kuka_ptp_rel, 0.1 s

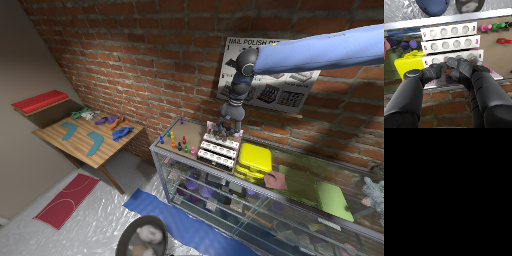R joints 119 42 -115 121 -72 14 113, 661 -194 1297, 3 4 -100, 57 82 5, 1, tips 0 -13 176, 15 6 176, -15 15 179. Torso joints 944. Base. Head 0 40. Camera 142 -7 1769, 76 0 -65, 0 -100 0

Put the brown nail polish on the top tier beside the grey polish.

PTP_REL {A1 -0.18, A2 -0.05, A3 -0.04, A4 -0.08, A5 0.07, A6 -0.17, A7 -0.04}
GRIP(0.0)
